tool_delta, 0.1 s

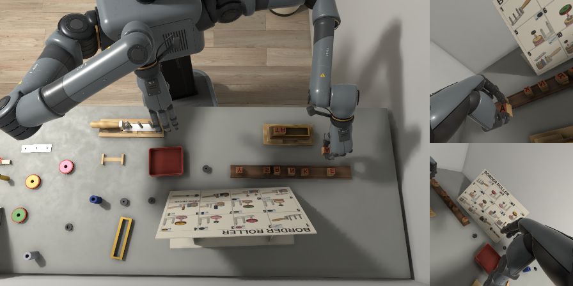R -143 833 325, 0 100 0, 25 0 -97, 96, tips 17 -13 122, 29 106 123, 6 107 125, -18 107 121. L 366 1005 243, 1 100 0, -23 1 97, 6, tips 16 -30 123, 25 -60 125, 6 -45 64, -13 -42 57. Base. Camera 1107, -1 97 26, 100 1 0

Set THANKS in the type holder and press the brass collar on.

R500500500500500500500 L523528497499501500494t503488497i499513495m500500500r500501501 B500500500
